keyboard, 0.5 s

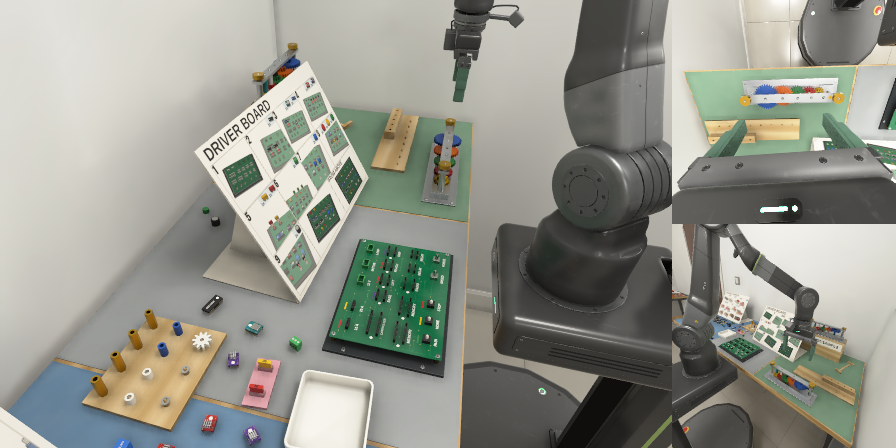R 272 359 953, 0 100 1, -20 1 -98, 110. Camera 1372, 0 62 79, 100 -1 0

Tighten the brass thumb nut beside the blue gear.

> a4 r7 s14 e2
